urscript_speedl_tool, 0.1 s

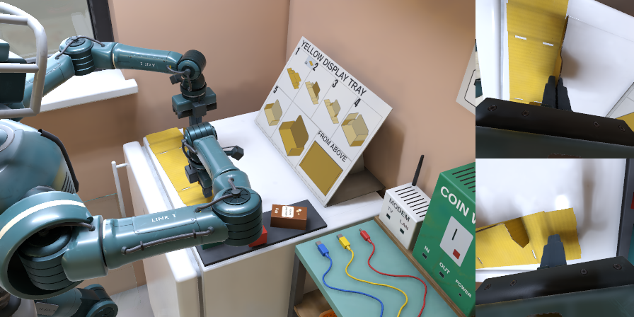R -74 865 936, 3 98 20, 43 17 -89, 0. L -112 811 1125, 0 100 0, 90 0 44, 1. Base. Camera 893, 0 63 78, 100 -1 0

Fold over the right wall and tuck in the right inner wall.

speedl(in_tool([-0.030, 0.163, -0.001, -0.48, -0.31, -0.12]), a=5) # right
rq_move(253) # right
speedl(in_tool([0.000, 0.000, 0.000, 0.00, 0.00, 0.00]), a=5) # left
rq_move(255) # left
set_base([0.000, 0.000, 0.00])
